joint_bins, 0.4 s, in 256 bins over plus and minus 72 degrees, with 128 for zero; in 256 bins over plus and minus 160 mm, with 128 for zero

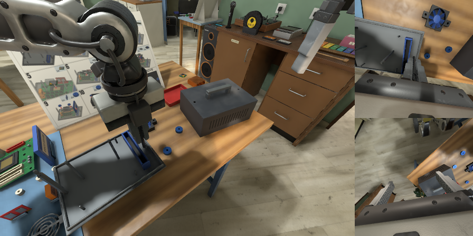R joints -12 126 37 110 -50 96 -142, 340 -295 259, 0 0 -100, 0 100 0, 110. L joints 115 26 -102 117 -71 79 116, 341 52 106, 1 0 -100, 50 -87 1, 8. Torso joints 380. Base. Head -6 45. Camera 122 -8 371, 71 -7 -70, -10 -100 0

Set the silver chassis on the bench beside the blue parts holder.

128 128 128 128 128 128 128 255 122 121 123 128 120 121 135 1 127 128 128 128 128 128
